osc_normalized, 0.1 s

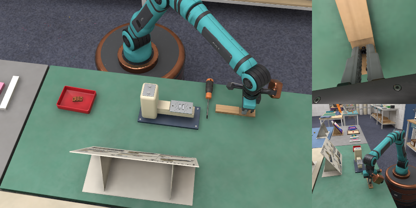R 669 591 22, 0 -1 -100, -100 1 0, 8. Camera 1518 351 1295, -54 -9 -83, -14 99 -2

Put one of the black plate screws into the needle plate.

[0.000, 0.000, 0.019, 0.000, 0.000, 0.000, 0.88]
